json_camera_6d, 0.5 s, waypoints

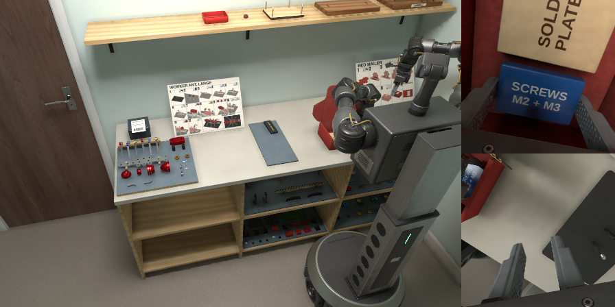R 909 -341 1876, -9 76 64, 48 -53 70, 30. L 725 -113 1955, 0 75 67, -22 -65 73, 84. Base. Camera 2037, 0 -75 -66
{"right": {"position": [0.909, -0.341, 1.876], "rotation": [-0.873, -0.371, 0.317, 0.479, -0.528, 0.701], "gripper": 0.030}, "left": {"position": [0.725, -0.113, 1.955], "rotation": [-0.976, 0.145, -0.165, -0.220, -0.650, 0.727], "gripper": 0.084}, "base": [0.000, 0.000, 0.000]}

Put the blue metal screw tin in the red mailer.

{"right": {"position": [0.909, -0.341, 1.876], "rotation": [-0.873, -0.371, 0.317, 0.479, -0.529, 0.701], "gripper": 0.030}, "left": {"position": [0.725, -0.108, 1.959], "rotation": [-0.976, 0.145, -0.165, -0.220, -0.651, 0.727], "gripper": 0.068}, "base": [0.000, 0.000, 0.001]}
